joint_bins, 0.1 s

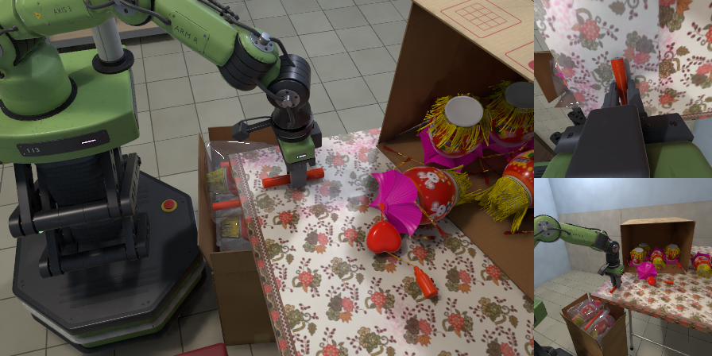R joints -58 61 -11 61 -22 52 -19, 321 462 15, 0 10 -100, 100 0 0, 18. Torso joints 90. Camera 881 268 704, -63 15 -76, 24 97 0

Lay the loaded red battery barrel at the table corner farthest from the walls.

128 128 128 128 128 128 128 114 128
